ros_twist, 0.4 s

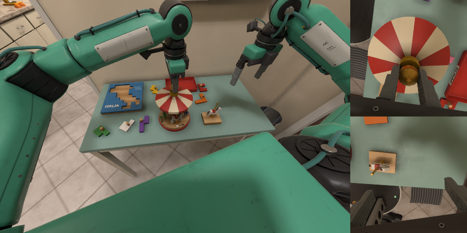R 385 -431 239, 0 0 -100, 0 -100 0, 110. L 466 -161 219, 0 1 -100, 98 -19 0, 28. Camera 123 -30 518, 55 -22 -81, -37 -93 0

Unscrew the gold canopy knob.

right_twist: {linear: {x: 0.000, y: 0.000, z: 0.000}, angular: {x: 0.00, y: 0.00, z: 0.00}}
right_gripper: {position: 0.110}
left_twist: {linear: {x: 0.002, y: 0.001, z: 0.003}, angular: {x: 0.00, y: 0.00, z: 0.00}}
left_gripper: {position: 0.026}
